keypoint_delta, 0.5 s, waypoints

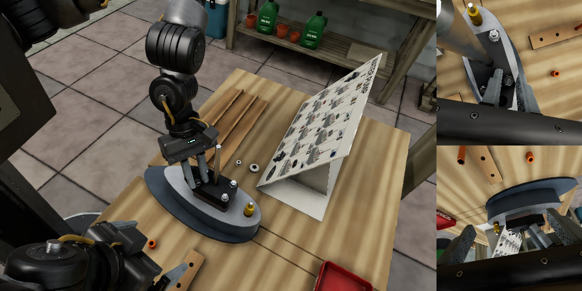R -85 476 158, 35 81 47, -80 0 60, 110. L -19 524 327, 22 90 -38, -86 0 -50, 22. Base. Camera 1468, 4 77 63, 100 -5 0

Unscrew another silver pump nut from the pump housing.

R500500499 L500500500516500509483500490 B500500500
